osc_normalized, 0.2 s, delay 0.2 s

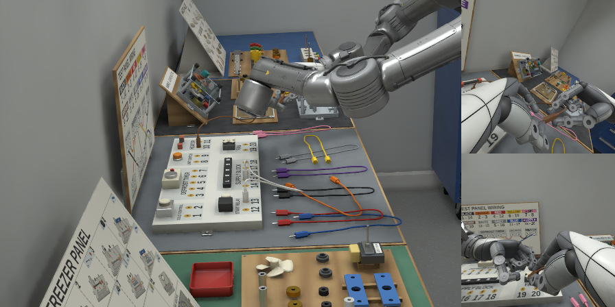R 585 -193 149, 51 55 -66, 86 -33 39, 0, tips 17 39 134, 17 60 136, 7 49 67, -11 47 60. L 608 -167 134, -62 -62 -48, -71 71 0, 13, tips 16 -30 123, 18 -71 124, 7 -47 80, -11 -44 71. Base. Camera 665 1831 734, 3 -94 -34, -100 -2 -5

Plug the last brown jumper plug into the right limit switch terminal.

[0.248, 0.064, 0.082, -0.179, 0.110, 0.075, 0.99, 0.000, 0.000, 0.000, 0.000, 0.000, 0.000, 0.000, 0.000, 0.000, 0.000, 0.000, 0.000, 0.040, 0.149, 0.066, 0.031, -0.093, -0.135, 0.76, 0.000, 0.000, 0.000, 0.000, 0.000, 0.000, 0.000, 0.000, 0.000, 0.000, 0.000, 0.000, 0.000, 0.000, 0.000]
